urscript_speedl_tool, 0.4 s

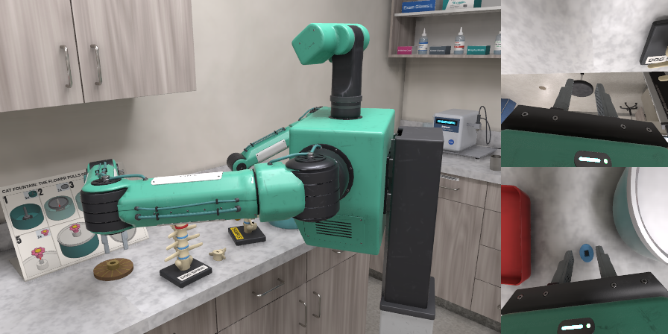R -12 642 1623, 23 94 25, 72 0 -69, 38. L -377 524 1048, 20 89 -41, 90 0 43, 38. Base. Camera 679, -1 28 96, 100 3 0

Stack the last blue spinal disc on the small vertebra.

speedl(in_tool([-0.003, 0.003, 0.026, 0.00, 0.00, -0.02]), a=5) # right
rq_move(166) # right
speedl(in_tool([0.000, 0.000, 0.000, 0.00, 0.00, 0.00]), a=5) # left
rq_move(168) # left
set_base([0.000, 0.000, 0.000])
